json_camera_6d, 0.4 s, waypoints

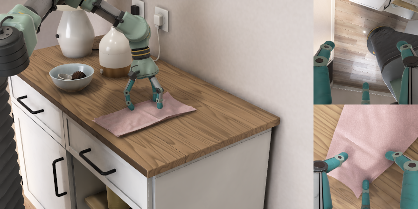R -24 -6 1688, 16 95 27, -62 -12 78, 91, tips 0 -52 147, 49 28 147, -45 26 146. L -681 -254 1576, 0 90 44, 99 6 -14, 142, tips 0 82 147, 71 -41 147, -71 -41 147. Camera 757, 0 -90 -44
{"right": {"position": [-0.024, -0.006, 1.688], "rotation": [-0.768, 0.287, -0.572, -0.621, -0.116, 0.776], "gripper": 0.091, "thumb": [0.000, -0.052, 0.147], "index": [0.049, 0.028, 0.147], "middle": [-0.045, 0.026, 0.146]}, "left": {"position": [-0.681, -0.254, 1.576], "rotation": [0.154, -0.432, 0.889, 0.988, 0.063, -0.141], "gripper": 0.142, "thumb": [0.000, 0.082, 0.147], "index": [0.071, -0.041, 0.147], "middle": [-0.071, -0.041, 0.147]}}

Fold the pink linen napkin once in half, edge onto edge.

{"right": {"position": [-0.018, -0.006, 1.690], "rotation": [-0.769, 0.293, -0.568, -0.618, -0.114, 0.778], "gripper": 0.107, "thumb": [0.000, -0.058, 0.147], "index": [0.057, 0.035, 0.146], "middle": [-0.051, 0.029, 0.146]}, "left": {"position": [-0.681, -0.254, 1.576], "rotation": [0.155, -0.433, 0.888, 0.988, 0.063, -0.141], "gripper": 0.142, "thumb": [0.000, 0.082, 0.147], "index": [0.071, -0.041, 0.147], "middle": [-0.071, -0.041, 0.147]}}
